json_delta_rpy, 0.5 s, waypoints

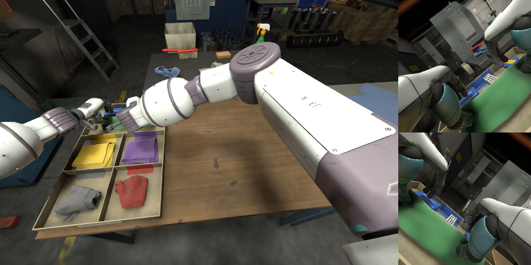R 813 242 860, 42 -1 -91, 89 17 42, 41, tips 21 27 153, 30 89 155, 5 89 155. L 815 412 863, 42 0 -91, -90 17 -41, 42, tips 22 -26 154, 30 -88 155, 6 -89 154. Base. Head -6 50. Camera 203 -8 1411, 63 -6 -77, -10 -100 0

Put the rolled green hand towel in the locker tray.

{"right": {"position": {"x": 2.6, "y": -0.4, "z": 10.2}, "rotation": {"roll": 0.2, "pitch": 1.8, "yaw": 0.0}, "thumb": {"thumb_x": -1.1, "thumb_y": 0.2, "thumb_z": 0.0}, "index": {"index_x": 0.0, "index_y": 1.0, "index_z": 0.0}, "middle": {"middle_x": 0.0, "middle_y": 0.1, "middle_z": 0.0}}, "left": {"position": {"x": 2.1, "y": -1.2, "z": 7.3}, "rotation": {"roll": 0.2, "pitch": 1.3, "yaw": 0.0}, "grip": 0.32, "thumb": {"thumb_x": -1.0, "thumb_y": -4.6, "thumb_z": -1.1}, "index": {"index_x": 0.0, "index_y": -1.0, "index_z": 0.0}, "middle": {"middle_x": 0.0, "middle_y": -0.6, "middle_z": 0.0}}, "base": {"forward": 0.1, "left": 0.0, "turn_left": 0.0}}
